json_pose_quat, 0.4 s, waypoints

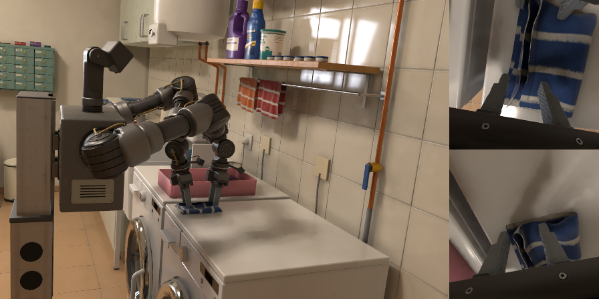R 511 87 876, -11 -1 -99, 0 -100 1, 42. L 405 86 876, 24 -1 -97, 0 -100 1, 42. Base. Camera -55 -1429 1375, 36 92 -18, 93 -35 8
{"right": {"position": [0.511, 0.087, 0.876], "rotation": [0.004, 0.999, 0.000, -0.053], "gripper": 0.042}, "left": {"position": [0.405, 0.086, 0.876], "rotation": [0.005, 0.993, 0.001, 0.121], "gripper": 0.042}, "base": [0.000, 0.000, 0.000]}

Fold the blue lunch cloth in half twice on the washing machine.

{"right": {"position": [0.511, 0.089, 0.876], "rotation": [0.002, 0.999, 0.000, -0.052], "gripper": 0.058}, "left": {"position": [0.404, 0.089, 0.876], "rotation": [0.002, 0.993, 0.000, 0.122], "gripper": 0.058}}
